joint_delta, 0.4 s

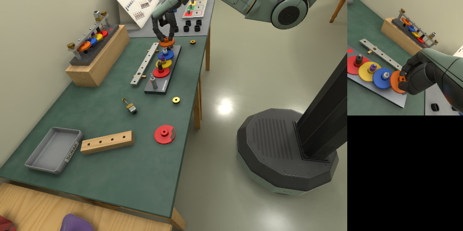R joints 9 18 100 4 -79 -7, 689 -56 923, 5 -1 -100, 100 -2 5, 14, tips 20 37 149, 31 72 150, 8 69 150, -13 51 67. Torso joints 678. Base. Camera 448 663 1310, 24 -58 -78, -97 -20 -15

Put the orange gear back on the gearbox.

R500500498500502500487t501512497i499494498m500495498r500500500 B500500500
